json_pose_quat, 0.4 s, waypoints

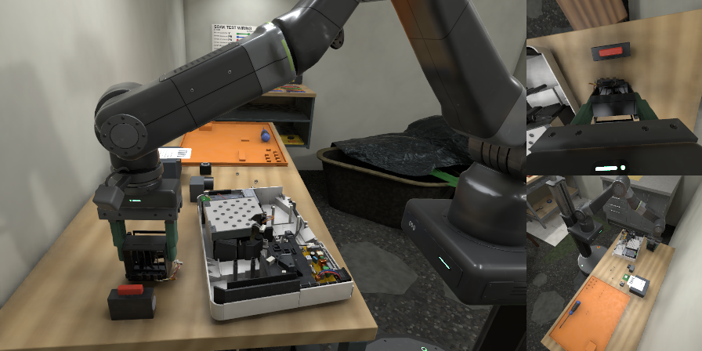R 712 99 50, 0 0 -100, 100 0 0, 65. Camera 566 523 379, -7 -91 -41, -100 6 5
{"arm": {"position": [0.712, 0.099, 0.050], "rotation": [0.003, -0.709, -0.706, 0.000], "gripper": 0.065}}

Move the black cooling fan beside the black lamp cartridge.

{"arm": {"position": [0.712, 0.099, 0.046], "gripper": 0.055}}
